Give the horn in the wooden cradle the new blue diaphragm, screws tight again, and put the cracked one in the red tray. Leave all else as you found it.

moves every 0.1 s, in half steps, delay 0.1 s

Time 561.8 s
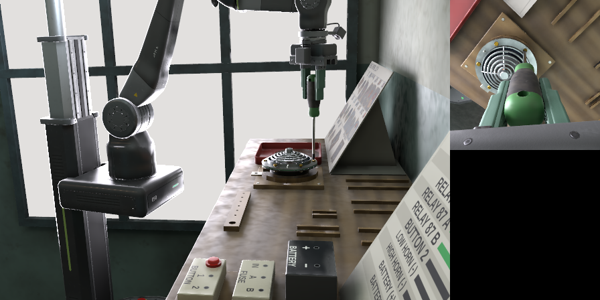C513 R551543556500600500544500410031e473464602

R498504503500608500500
R498504503499608502500
R498504503500610500500
R498504503500610500500
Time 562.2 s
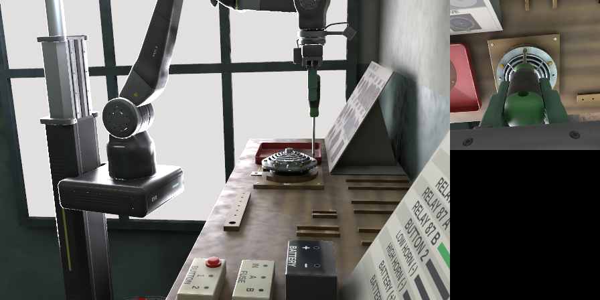C513 R552543557501600500464500407031e473464602

R501502503499608502500
R501502503499608502500
R501502503500608500500
R500502500500608500500
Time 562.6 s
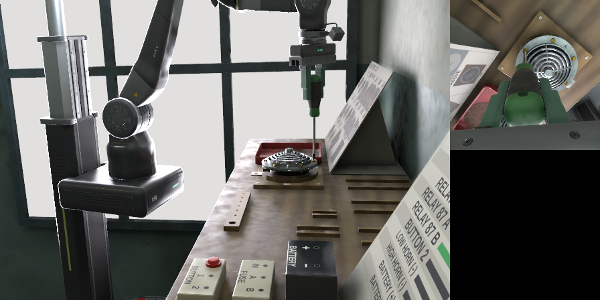C513 R552543557500600500407500464031e473464602

R502504501500608500500
R503504499500610500500
R501504498500610500500
R501504498500608500500
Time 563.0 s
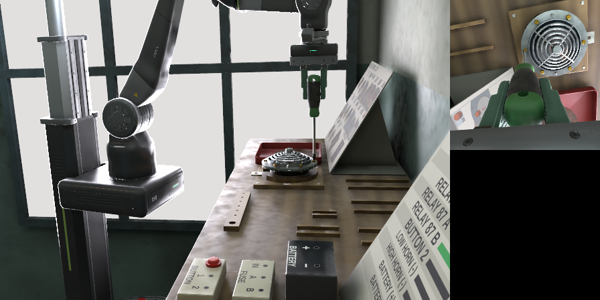C513 R553543557500600500411500545031e474464602

R499504497500608500500
R499504497500608500500
R499504497500608500500
R498502499500600500500
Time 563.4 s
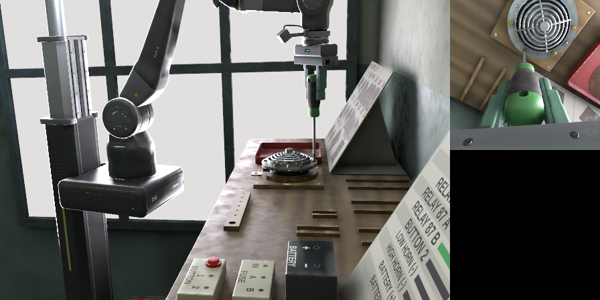C513 R553543556500600500472500596031e475465602

R500502500500562500500
R499502502500522500500
hold
hold
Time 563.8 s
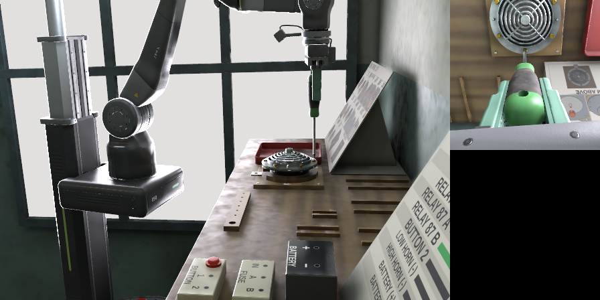C513 R553543556500600500510500599031e475465602

R497494501
R497488501500492500500
R498486503500454500500
R498490506500412500500
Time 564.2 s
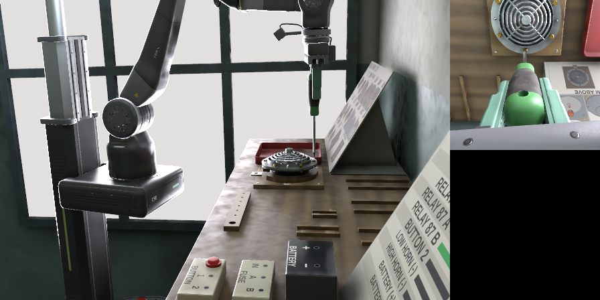C513 R553542556500600500495500600031e474465602

R497494505500396500500
R497496505500394500500
R497496505500392500500
R495494504500392500500
